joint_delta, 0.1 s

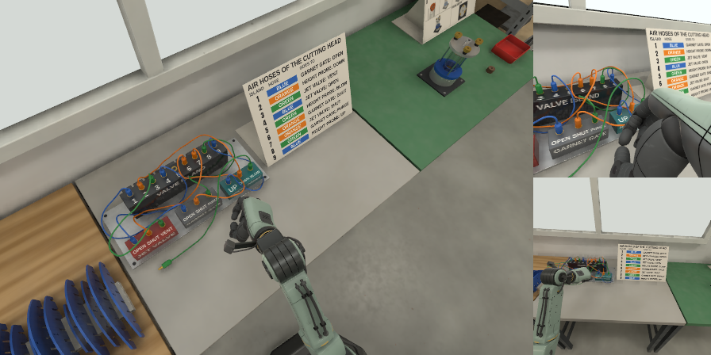R joints -6 13 124 -10 -90 50, 651 56 126, 33 35 -88, 77 -63 3, 0, tips 22 45 129, 25 68 131, 8 53 89, -13 48 80. Torso joints 614. Base. Camera 384 187 948, 36 -30 -88, -52 -85 7

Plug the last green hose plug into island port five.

R417498470421504569500t501500500i500500500m500500500r500500500 B500500500
